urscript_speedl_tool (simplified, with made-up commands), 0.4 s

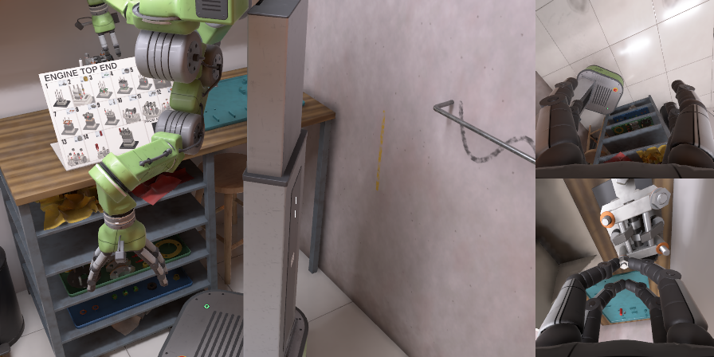R -518 756 1951, 16 99 6, -31 0 95, 6, tips 18 -12 145, 18 10 145, -18 5 146, -18 -4 146. L -274 857 934, 0 100 0, -99 0 -14, 126, tips 18 74 147, 18 -74 147, -18 -74 147, -18 74 147. Base. Camera 1782, 1 54 84, 100 -2 0

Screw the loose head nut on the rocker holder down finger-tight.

right: speedl(in_tool([0.012, -0.032, -0.001, 0.35, 0.01, 1.99]), a=5)
right: rq_move(255)
right: set_thumb([0.000, 0.000, 0.000])
right: set_index([0.000, 0.000, 0.000])
right: set_middle([0.000, 0.000, 0.000])
right: set_ring([0.000, 0.000, 0.000])
left: speedl(in_tool([-0.001, 0.000, 0.000, 0.00, 0.00, 0.00]), a=5)
left: rq_move(0)
left: set_thumb([0.000, 0.000, 0.000])
left: set_index([0.000, 0.000, 0.000])
left: set_middle([0.000, 0.000, 0.000])
left: set_ring([0.000, 0.000, 0.000])
set_base([0.000, 0.000, 0.000])
